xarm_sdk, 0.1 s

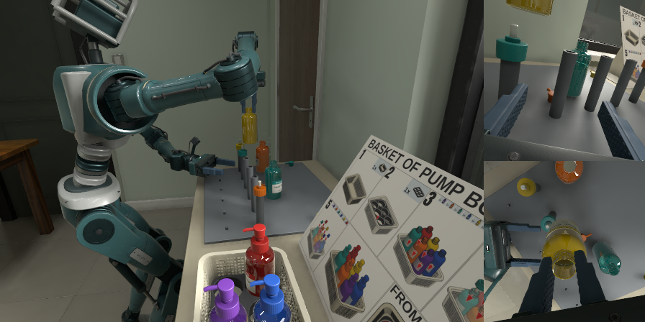R 428 -252 1092, 0 0 -100, 73 -68 0, 23. L 339 -227 895, 51 -86 0, -86 -51 0, 80. Base. Camera -114 -1010 1241, 52 78 -34, 82 -57 -4
right.set_servo_cartesian([427.8, -252.3, 1091.8, 179.8, -0.1, 47.0])
right.set_gripper_position(181)
left.set_servo_cartesian([339.2, -227.2, 895.2, 172.4, -89.9, -51.5])
left.set_gripper_position(616)
base.move(0.0, 0.0, 0.0)

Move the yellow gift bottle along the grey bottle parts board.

right.set_servo_cartesian([418.6, -248.4, 1092.7, 179.8, -0.1, 55.5])
right.set_gripper_position(0)
left.set_servo_cartesian([338.8, -227.2, 895.1, 157.6, -89.9, -36.7])
